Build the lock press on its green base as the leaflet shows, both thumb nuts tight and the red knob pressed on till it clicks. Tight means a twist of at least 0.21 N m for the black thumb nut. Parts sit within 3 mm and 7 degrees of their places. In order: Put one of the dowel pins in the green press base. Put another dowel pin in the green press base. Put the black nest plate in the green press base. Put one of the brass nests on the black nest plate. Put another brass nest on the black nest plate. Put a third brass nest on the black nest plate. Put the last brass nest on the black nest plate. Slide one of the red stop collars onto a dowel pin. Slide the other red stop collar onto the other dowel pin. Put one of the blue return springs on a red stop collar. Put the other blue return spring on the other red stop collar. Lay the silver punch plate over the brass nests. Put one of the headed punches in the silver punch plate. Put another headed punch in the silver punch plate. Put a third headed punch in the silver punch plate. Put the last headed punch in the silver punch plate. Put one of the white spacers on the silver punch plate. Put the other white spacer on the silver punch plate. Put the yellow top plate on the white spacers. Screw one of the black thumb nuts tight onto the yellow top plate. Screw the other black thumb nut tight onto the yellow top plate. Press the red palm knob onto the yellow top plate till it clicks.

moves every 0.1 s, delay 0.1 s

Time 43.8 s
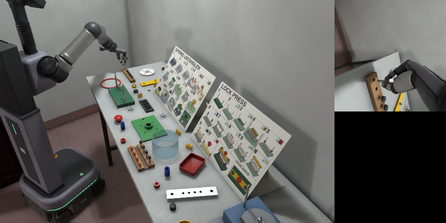C535 R426703689523593471577500563000t512530605i514546606m506537558r492535551e401626619

R502438482
R502443482
R501451485
R501467490
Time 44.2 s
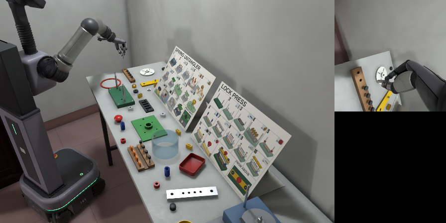C535 R427685684523593471577500563000t512530605i514546606m506537558r492535551e401619609

R500482495
hold
hold
hold
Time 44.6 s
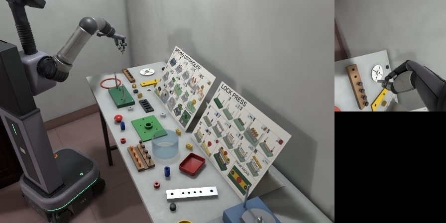C535 R427680683523593471577501563000t512530605i514546606m506537558r492535551e401618607

hold
B496496500
Rt502506499i501495499m500500499 B488490500
B478482500
B469474500
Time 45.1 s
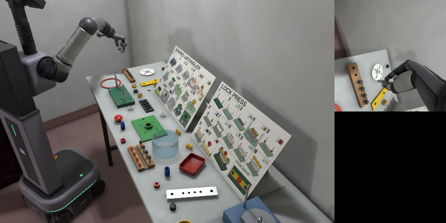C535 R427681678523593471577501563000t513530605i514547606m506537557r492535551e401618601

B461467500
B455463500
B451459500
B448456500
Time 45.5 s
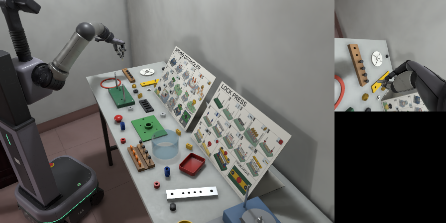C535 R429680654523593471577501563000t513531605i514547606m506537557r492535551e403618579

B446455500
B447456500
B449458500
B453461500
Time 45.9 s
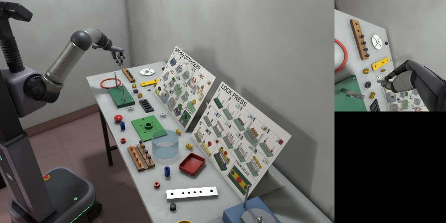C535 R431680626523593471577500563000t513531605i514547606m506537557r492535551e405618551

B458465500
B466471500
B473478500
B482485500
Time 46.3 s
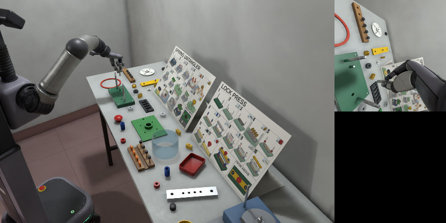C535 R433680606523593471577500563000t513531605i514547606m506537557r492535551e406618531

B491493500
hold
hold
hold
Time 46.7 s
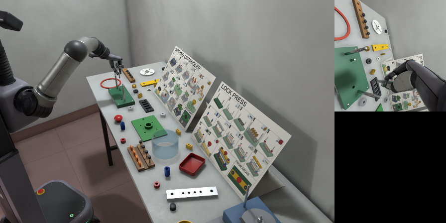C535 R433680604523593471577500563000t513531605i514547606m506537557r492535551e406618528

hold
hold
hold
hold
R499514494
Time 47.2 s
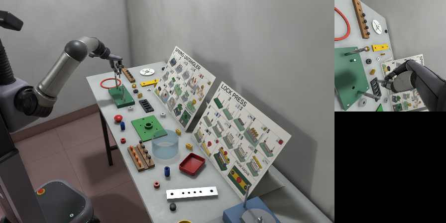C535 R433680604523593471577501563000t513531605i514547606m506537557r492535551e406618528

R500530488501500500500
R501548481
R502557478502500500500
R501559481
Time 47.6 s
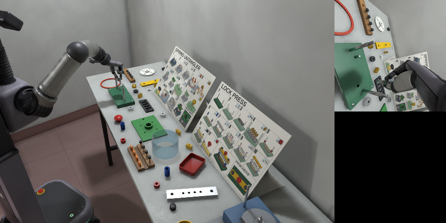C535 R433692599523593472577500563000t514532605i514545606m506537557r492535551e409620527

R500553486t500504498i501494498
R499537492t499503499
hold
hold
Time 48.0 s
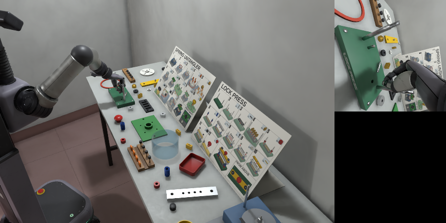C535 R434706596523593473577499563000t513533604i515542605m506537557r492535551e411624529

Ri500496499
hold
hold
Rt500504499
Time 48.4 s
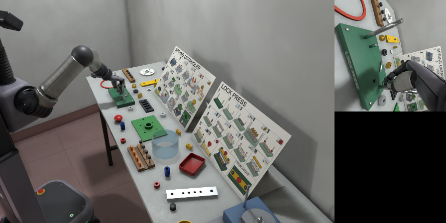C535 R434707596523593473577499563000t513533605i515542605m506537557r492535551e411624529

Ri501496499
hold
Rt500505499
Ri500495499
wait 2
Ri500497499
Ri500498500m500500501r500500501
Rm500500502r500500502
Rt500507498i501495498r500500501
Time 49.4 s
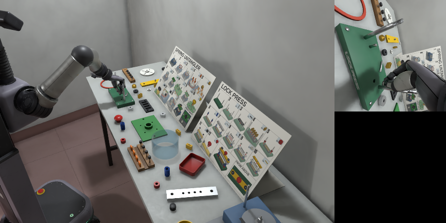C535 R434707596523593473577499563000t513533605i514543605m506537558r492535552e411624529

Ri501496499m500500501
Rt500498500i500505501
Rt500482503i499520503m500500501r500500501
Rt499468502i498537501m500500502r500499502
Rt501465500i499539499m500500503r500499503
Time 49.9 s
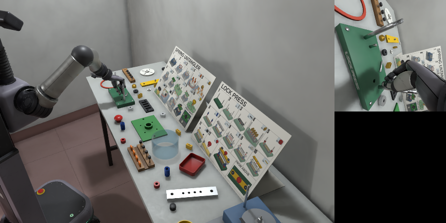C535 R434707596523593473577499563015t512520607i513559608m506537560r492534553e411624529

Rt501472497
Rt501481496i500515496r500500502
hold
hold
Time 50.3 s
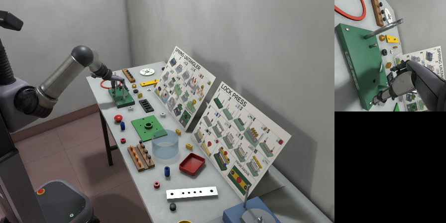C535 R434707596523593473577499563058t513491604i513586605m506537562r492534556e411624529

R501499504504506501500t500505500i500496500
R504499507508512503500t500511498i500490494
R506498510512516505500t500514493i500489491
R508498510514518506500t500513488i500492489
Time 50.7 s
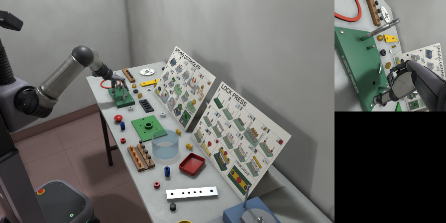C535 R435707598517596479584497554039t513503600i513573600m506537562r492534556e412625530

R508498510514518506500t500511488i500492489
R508498510514519506500t501511492i501490494
R507498511514519506500t501510496i501490496
R507498510514519506500t500506499i501492499
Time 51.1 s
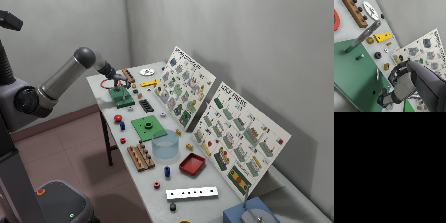C535 R437706601508599490593496537023t514514591i513564592m506537562r492534556e413627530

R507499510514518506500t500507500
R506501509513517506500t500501500i501495500
R505510507511514505500t500503500i500499500
R503517506507510503500t500501499i501494498m500500499r500500499
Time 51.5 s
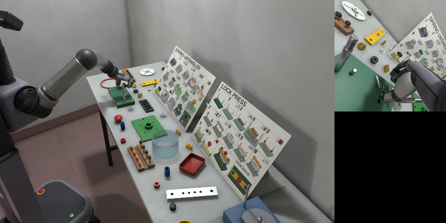C535 R439708605500600504599499517015t514519591i514558592m506537562r492534556e415629531

R501517503504505502500t500501500i500498500m500500501r500500499
R500511502t500502500i500498500r500500499
Rt501509497i501492497m500500499r500500499
Rt501502500i500501500m499500500r500500501
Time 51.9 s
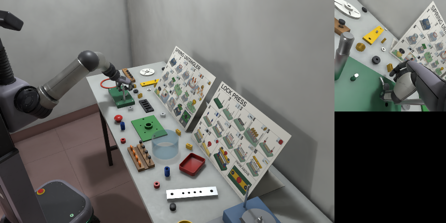C535 R440711606499600507599500514011t514522590i515554591m506537562r492534555e415631532

hold
Ri499505502m500500501
hold
hold
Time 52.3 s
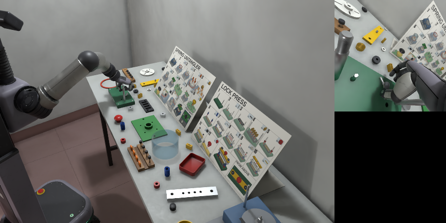C535 R440712606499600507599500514011t515523590i514556591m505537562r492534556e416631532

R499506499500502499500
R499513499500504499500
R499516499
R499514499
R499509499
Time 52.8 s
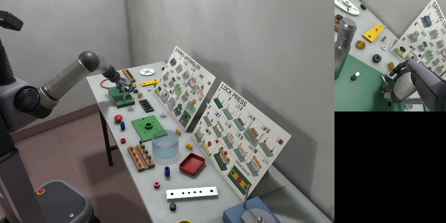C535 R440715605500600507599500511011t515522590i514556591m505537562r492534556e416633535

hold
hold
hold
hold
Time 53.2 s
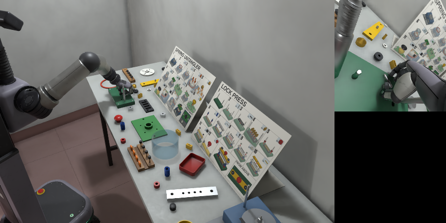C535 R440717605500600507599500511011t515522590i514556591m505537562r492534556e416633535

R499500500
R499501500
hold
R499502500
R499502500
R499503500
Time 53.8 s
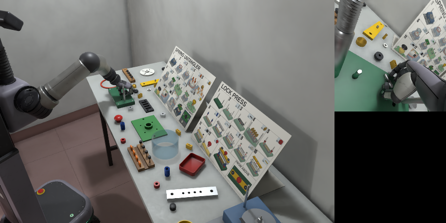C535 R440718605500600507599500511011t515522590i514556591m505537562r492534556e416634535

hold
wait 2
Rt500505500i501495500
R499502500500500501500
hold
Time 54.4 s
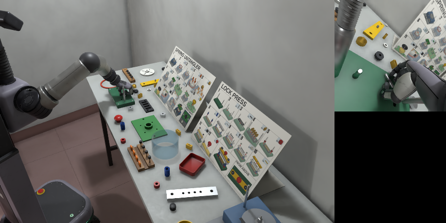C535 R440718605500600507599499511008t515524590i515554591m505537562r492534556e416634535

Ri500496500
Ri500496501
R499501500i500496501
Rt500502501i501496501
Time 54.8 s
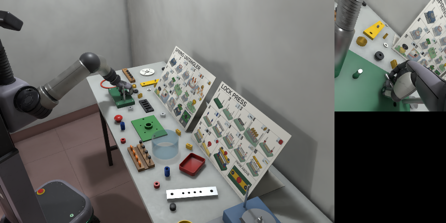C535 R440718605499600507599500511002t515528590i515549591m505537562r492534556e416634535

Rt500503501i501496501
Rt500504500i501496500
Rt500501499i500499499r500500499
Rt500503498i500497498m500500497r500500498
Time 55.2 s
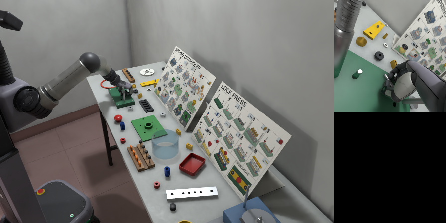C535 R440718605499600507599500511000t515529591i516546592m505537562r492534556e416634535

hold
R499500500t500504499i500496499r500500497
R499497499m500500497
R499492499
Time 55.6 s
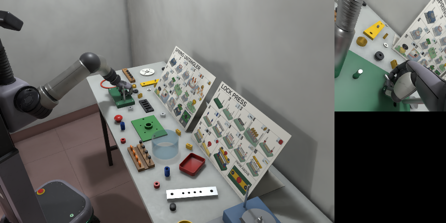C535 R440718605499600507599500511000t514529590i516546591m506537560r492534553e416634535

R499485500m500500497r500500498
R499479500t501504498i501496498m500500497r500500498
R499476500
R498480500m500500498r500501498
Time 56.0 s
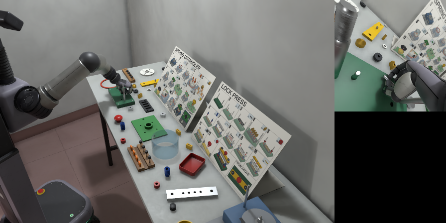C535 R440713605499600507599500511000t514530590i516545592m506537556r492534550e415632533

R499487500
hold
hold
hold
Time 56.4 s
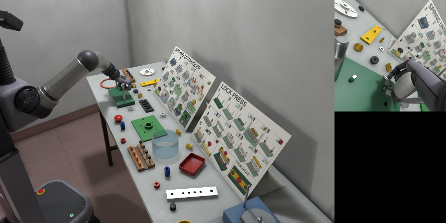C535 R440710605499600507599500511000t514530590i516545592m506537554r492535549e415630532

hold
Rm500501499r500501499
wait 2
R499484500
R499468498500499500500
R502451491500495500500
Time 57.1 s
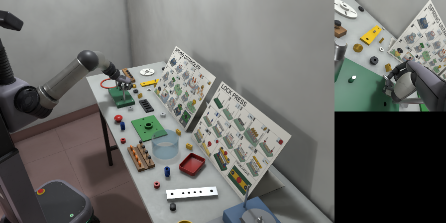C535 R440707605499600507599500511000t514530590i516545592m506538554r492536548e415629531

R506443480500490500500
R511441470501484500500
R514446463501480500500
R514463462501479500500
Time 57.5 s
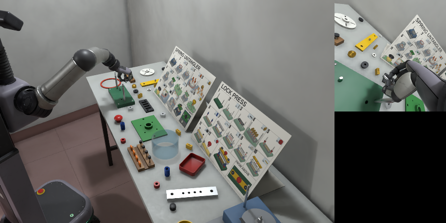C535 R443689598498600508597500524000t515530590i516545592m506538554r492536548e416624515

R513483466500481501500
R509508476500487501500
R505527486
R501536494
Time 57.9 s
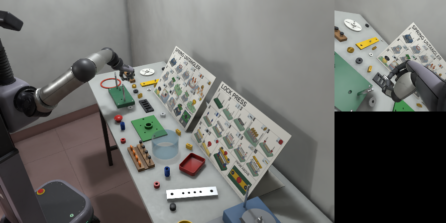C535 R447688588496600507591501540000t515530590i516545592m506538554r492536548e420628502

R499537498
R499534499
R499533500
R499532500
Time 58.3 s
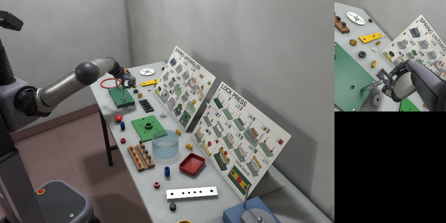C535 R447699588495600507591501541000t515530590i516545592m506538554r492536548e422631503

R499532500
R499532500
R499530500
R499522500
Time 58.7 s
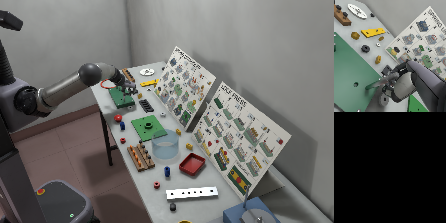C535 R447710588495600507591501541000t515530590i516545592m506538554r492536548e423633506

hold
hold
hold
R499500500
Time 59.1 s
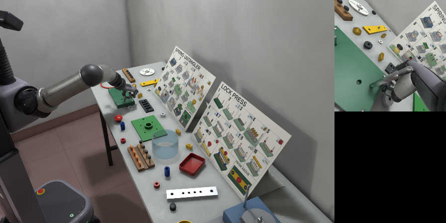C535 R447713588495600507591501541000t515530590i516545592m506538554r492536548e424634507

hold
hold
Rt502504499
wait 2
R499500500
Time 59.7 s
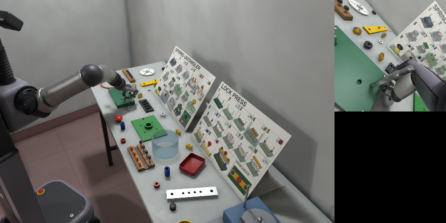C535 R447713588495600507591501541000t516530590i516545592m506538554r492536548e424635507

R498502500501500500500
R498505500502500500500
R498506500503501500500
R499507500
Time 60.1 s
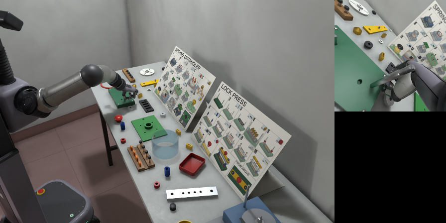C535 R447714588495600509591501541000t516530591i516545592m506538554r492536548e424635507

R499507500
R499507500
R499506500
R499505500
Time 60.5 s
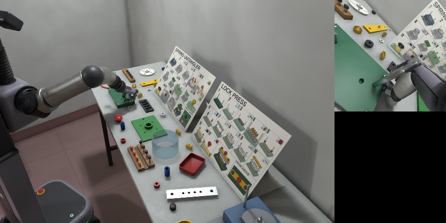C535 R447717588495599510592500540000t516530591i516545592m506538554r492536548e425636508

R500504501
hold
hold
R499500500
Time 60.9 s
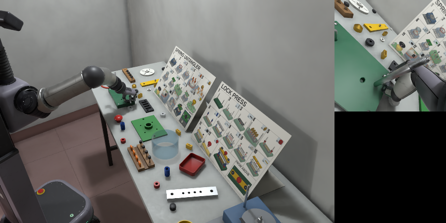C535 R447718588495599510592500540000t516530591i516545592m506538554r492536548e425637508

hold
hold
Rt500502499i500497498
Rt500501500i500499500
Rt500499500i500501500
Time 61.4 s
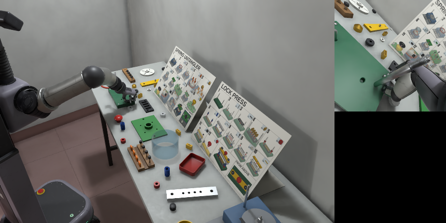C535 R447718588495599510592500540000t516530590i516545592m506538554r492536548e425637508

Rt500497500i500503500
Rt500496500i500504500
hold
Rt500499500i500504500m500500501r500500501
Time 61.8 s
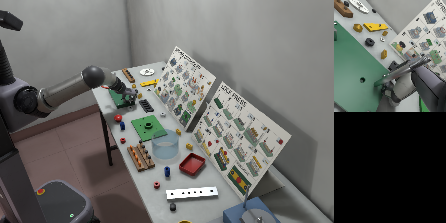C535 R447718588495599510592500540004t516526590i516549592m506538554r492536548e425637508

Rm500499502r500499502
hold
hold
Rt500501500m500500503r500499502
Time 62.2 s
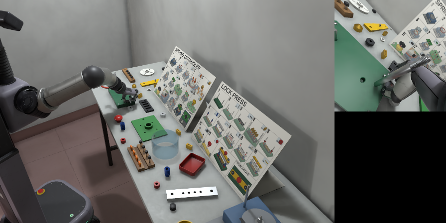C535 R447718588495599510592500540005t516526591i516551592m506537556r492535550e425637508

Ri499500500m500500503r500499503
Rt499501500m500500504r500499503
Rm500500504r500500503
hold
Rr500500502
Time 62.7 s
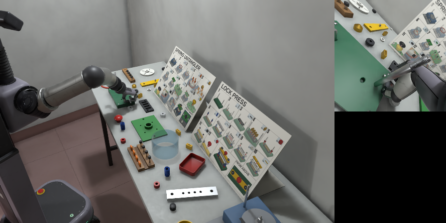C535 R447718588495599510592500540004t515527591i515551592m506537561r492534554e425637508

Rm500500501
hold
Rm500500501
hold
Rt500497500i500503500
R499500500t500495500i500505500
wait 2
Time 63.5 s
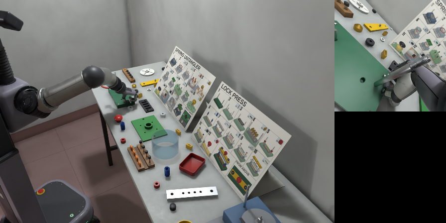C535 R447718588495599510592500540008t515524590i515555592m506537562r492534555e425637508

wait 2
R499499500i499500500
R499492500
R499484500
R499476500
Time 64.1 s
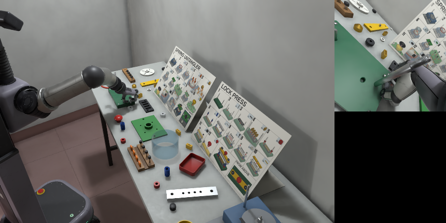C535 R447717588495599510592500540011t515523590i514556591m506537562r492534555e425636508

R499473500
R499478500
Re499499494
hold
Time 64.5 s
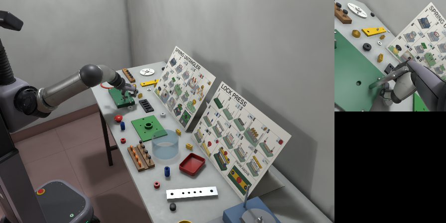C535 R447710588495599510592500540011t515523590i514556591m506537562r492534555e423634505

hold
hold
R499499500
Rt500499502i500502503
Rt500491509i498511510
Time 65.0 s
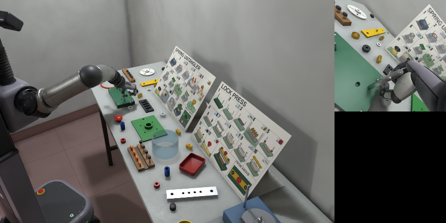C535 R447709588495599510592500540012t515522591i514557593m506537562r492534555e424634505

Rt500479514i498523513
Rt500474511i499527509
Rt499476505i500522503
Rt498486500
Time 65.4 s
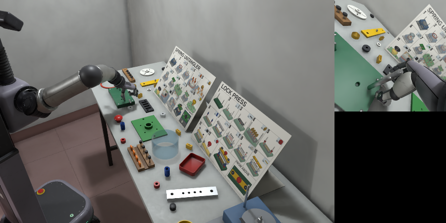C535 R447709588495599510592500540051t514497605i512585605m506537562r492534555e424634505

Rt498492499
hold
Rt499501500i500499500
R500498498504500502500t500512501i500491501
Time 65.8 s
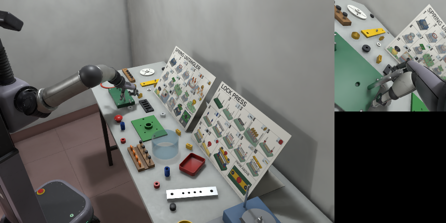C535 R447709588495599510592500540057t512491604i513586605m506537562r492534555e424634505

R502496493511500504500t500516501i500488501
R504494489517499507500i500490500
R505493486520499509500t500511500
R505493486521499509500t500513500i500494499
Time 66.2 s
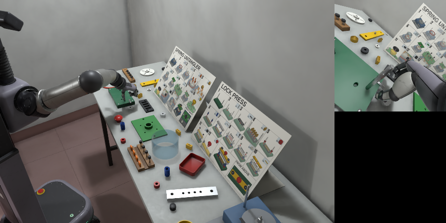C535 R448708586489596524591500541036t513506605i513573606m506537562r492534555e425639495

R505494486521499509500t500514500i500491500
R505494486521500509500t500511500i500490500
R505494486521499510500t500508500i500489500
R504495487522499510500t500502500i500494500
